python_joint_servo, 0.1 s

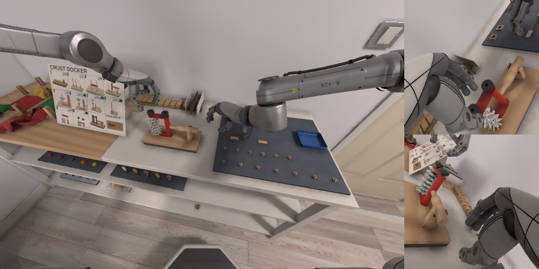R joints 96 64 -95 125 -152 32 -98, 576 -53 134, 31 28 -91, 66 62 42, 40, tips 14 23 134, 26 79 135, 7 79 136, -11 43 71. L joints 117 76 -122 104 -58 32 170, 599 206 214, -1 0 -100, -75 66 0, 41, tips 14 -22 134, 26 -80 136, 7 -80 135, -11 -44 71. Torso joints 629. Base. Head 0 46. Camera 136 0 529, 70 0 -72, 0 -100 0
right.servo_j([1.672, 1.123, -1.660, 2.180, -2.650, 0.557, -1.715])
right.gripper.move(0.040)
right.move_thumb(0.014, 0.023, 0.134)
right.move_index(0.026, 0.079, 0.135)
right.move_middle(0.007, 0.079, 0.136)
right.move_ring(-0.011, 0.043, 0.071)
left.servo_j([2.050, 1.331, -2.128, 1.819, -1.017, 0.556, 2.974])
left.gripper.move(0.041)
left.move_thumb(0.014, -0.022, 0.134)
left.move_index(0.026, -0.080, 0.136)
left.move_middle(0.007, -0.080, 0.135)
left.move_ring(-0.011, -0.044, 0.071)
torso.move(0.629)
base.move(0.000, 0.000, 0.000)
head.move(0.002, 0.797)

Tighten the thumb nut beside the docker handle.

right.servo_j([1.668, 1.122, -1.658, 2.179, -2.653, 0.559, -1.713])
right.move_thumb(0.014, 0.022, 0.134)
left.servo_j([2.074, 1.224, -2.163, 1.790, -1.006, 0.494, 3.034])
left.move_thumb(0.013, -0.022, 0.134)
torso.move(0.630)
head.move(0.003, 0.797)
